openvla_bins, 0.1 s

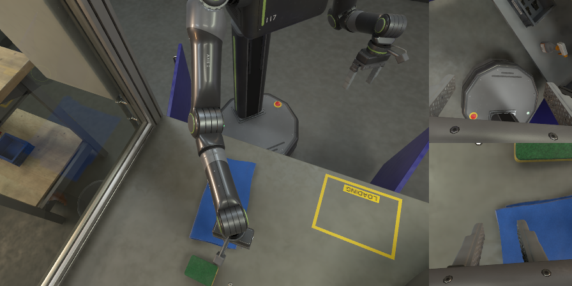R 61 312 840, 8 56 82, -93 -25 26, 40. L 530 -223 981, -9 68 73, -91 25 -34, 110. Camera 1666, -9 -46 -88

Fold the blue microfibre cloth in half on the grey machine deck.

129 131 136 129 129 125 93 128 128 128 128 128 128 255
